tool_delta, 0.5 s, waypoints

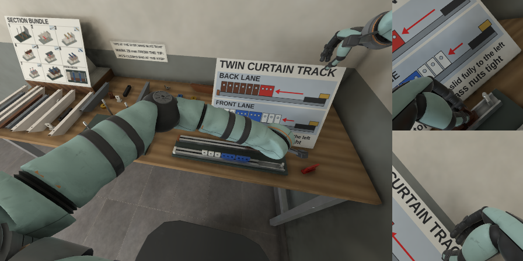R 365 234 425, 2 98 20, 11 -21 97, 20, tips 13 23 105, 18 56 106, 3 55 105. L 256 497 309, 19 98 -2, -23 2 -97, 0, tips 13 -34 104, 17 -46 105, 4 -47 106. Base. Head 12 46. Camera 545, -2 79 62, 100 2 0

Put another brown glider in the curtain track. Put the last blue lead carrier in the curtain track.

R500500500500500500500t500499500m500500500 L486501498500500500501t501492497i499508497m499503498 B500500500 E501500
